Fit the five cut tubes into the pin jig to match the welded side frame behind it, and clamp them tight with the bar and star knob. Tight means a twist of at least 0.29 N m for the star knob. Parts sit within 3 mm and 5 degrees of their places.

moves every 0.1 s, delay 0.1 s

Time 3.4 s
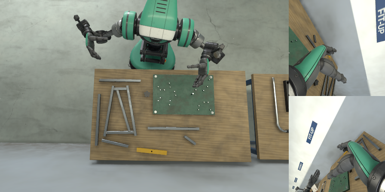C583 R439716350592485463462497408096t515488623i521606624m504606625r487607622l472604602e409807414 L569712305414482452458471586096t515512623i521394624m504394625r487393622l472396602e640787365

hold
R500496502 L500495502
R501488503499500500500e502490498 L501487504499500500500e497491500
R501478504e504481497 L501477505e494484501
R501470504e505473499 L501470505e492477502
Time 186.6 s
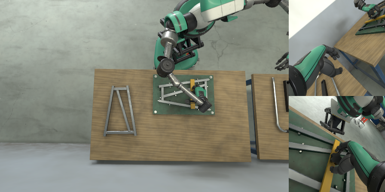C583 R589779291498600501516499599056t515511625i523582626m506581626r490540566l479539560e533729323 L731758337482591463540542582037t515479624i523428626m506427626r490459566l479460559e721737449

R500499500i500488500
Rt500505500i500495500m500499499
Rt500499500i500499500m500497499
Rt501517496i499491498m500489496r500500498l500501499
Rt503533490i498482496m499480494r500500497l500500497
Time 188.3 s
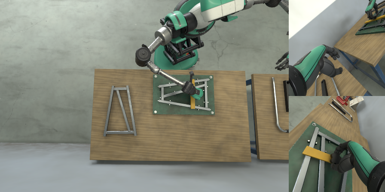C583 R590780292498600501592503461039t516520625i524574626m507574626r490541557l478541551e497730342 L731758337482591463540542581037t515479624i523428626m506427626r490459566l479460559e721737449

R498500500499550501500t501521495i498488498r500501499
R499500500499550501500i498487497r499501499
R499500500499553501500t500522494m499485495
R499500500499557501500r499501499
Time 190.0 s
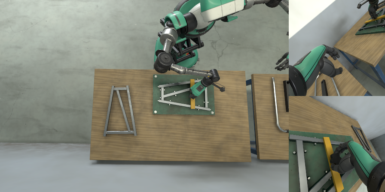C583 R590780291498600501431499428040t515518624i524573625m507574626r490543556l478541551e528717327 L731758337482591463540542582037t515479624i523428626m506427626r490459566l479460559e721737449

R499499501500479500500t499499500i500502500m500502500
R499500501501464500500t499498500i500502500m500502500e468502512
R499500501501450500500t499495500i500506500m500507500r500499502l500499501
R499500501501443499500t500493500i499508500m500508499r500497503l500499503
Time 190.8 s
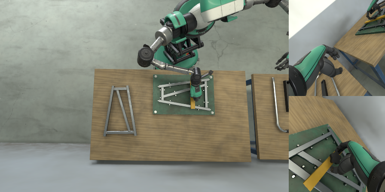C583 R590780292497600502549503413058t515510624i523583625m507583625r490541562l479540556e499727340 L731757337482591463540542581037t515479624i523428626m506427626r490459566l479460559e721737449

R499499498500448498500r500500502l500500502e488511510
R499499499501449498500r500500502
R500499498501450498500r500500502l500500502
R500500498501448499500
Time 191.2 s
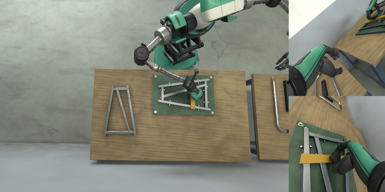C583 R589780292497600501594503466058t515510624i524583625m507583625r490541565l478540558e497731341 L731757337482591462540542581037t515479624i523428626m506427626r490459566l479460559e721737449

R501500498501445499500r500499501l501500501
R501499499501443499500
R501499500502442499500l501499500
R501499500502442500500e546499472
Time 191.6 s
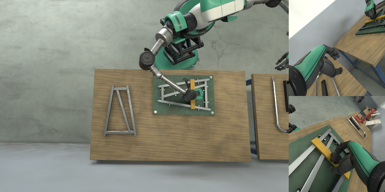C583 R589780291497600500594502533058t515510624i524583625m507583625r490540566l479540559e504731335 L731758337482591463540542582037t515479624i523428626m506427626r490459566l479460559e721737449

R502499500502442500500
R502499500501442500500e553495478
R502500501501441500500
R501499501501453501500e542494489
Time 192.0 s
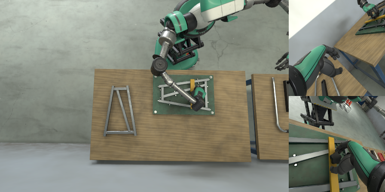C583 R589780291499600500532500595058t515510624i524583625m507583625r490540566l479539559e528730323 L731757337482591463540542582037t515479624i523428626m506427626r490459566l479460559e721737449

R500500501501475501500
hold
hold
hold
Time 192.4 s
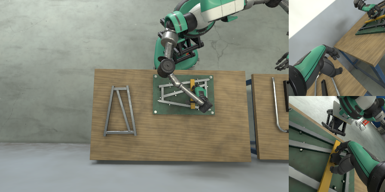C583 R589780291499600501511499599058t515510624i524583625m507583625r490540566l479539559e533730322 L731757337482591463540542581037t515479624i523428626m506427626r490459566l479460559e721737449

Rt500503500i500497500m500497500
Rt500509500i500491500m500492500
Rt500512500i500488500m500488500
R500499500t500503500i500496500m500496500
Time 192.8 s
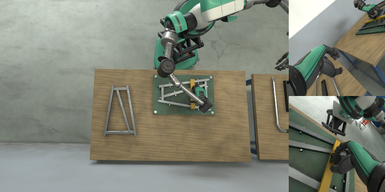C583 R589780291498600501511499599044t515517624i524576625m507576625r490540566l479539559e533730322 L731758337482591463540542581037t515479624i523428626m506427626r490459566l479460559e721737449

Rt501510499i500496500m500496499r500501499l500500499
Rt502525494i499489498m499489496r500500497l500500498
Rt504540485i498480495m499480493l501500497
Rt504540484i498479494m499479492r500500497
R500499501500504500500t503538485i498477494m499478492r500500497l501501497
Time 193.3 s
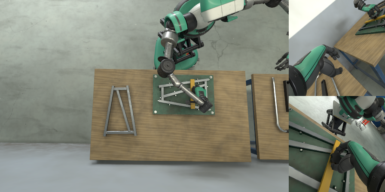C583 R589780291498600501511499599038t516522624i524574625m506575625r490540563l479539557e534730322 L731758337482591463540542582037t515479624i523428626m506427626r490459566l479460559e721737449

R500500501499523500500t502530490i498481495m500481494r500500497
R499500500499544500500t501527492i498484496m500483495r500500497l500500498e463500510
R499500500499557500500m500484496r500501497l500500498
R499500499499560500500t502527492m499485496l500500498
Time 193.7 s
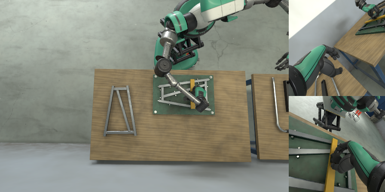C583 R589780291498600501539500592038t515522624i525573625m507575625r490540560l479540554e526730324 L731757337482591463540542581037t515479624i523428626m506427626r490459566l479460559e721737449

R499500499499561500500t502525493i497486497r500501498l500501498e447502527
R499501499499561499500t502523493i498487497m499486496r500501498
R499501499498559499500t501522494l500501499
R499501499498556500500m500487496l500501499e467500525
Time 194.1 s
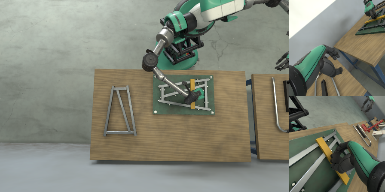C583 R589780292497600501594502533038t515521624i524574625m506575625r490541558l479540552e507730333 L731758337482591463540542581037t515479624i523428626m506427626r490459566l479460559e721737449

R499500499499553500500t501524493i498486497m500486496r499501499
R498500499499552500500t501526493l500501499
R498500499499551500500r499501499
R499500500499550501500m499485496r500501499e501492501
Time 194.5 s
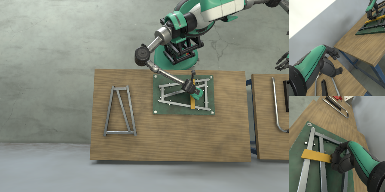C583 R590780292498600502591503459038t515521624i525573625m507575625r490542556l478541551e496731342 L731758337482591462540542581037t515479624i523428626m506427626r490459566l479460559e721737449

R499500500499550501500
R499500500499554502500
R499500500499558502500
R499500499499561502500
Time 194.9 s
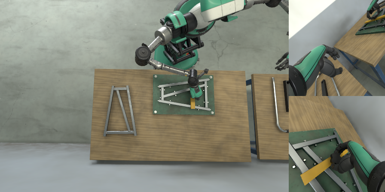C583 R590780292499600501533502406038t515521624i525573625m506575625r490543556l478542551e503725337 L731758337482591463540542582037t515479624i523428626m506427626r490459566l479460559e721737449

R499500499499561501500
R499500499499561501500e556480476
R499499499499557501500m500487496
R499499500499537502500
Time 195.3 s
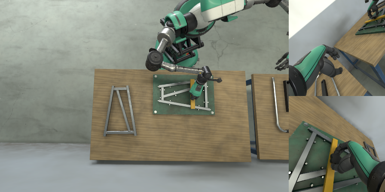C583 R590780291499600501452500412038t516520624i525573625m506574625r490543556l478542551e523718328 L731758337482591463540542582037t515479624i523428626m506427626r490459566l479460559e721737449

R499499500500515501500t502525493i497488497
Rt502522495i498490498m499489497
R498499501500500500500t502523494i498489498m499488497
Rt502525493i498488497m499488496
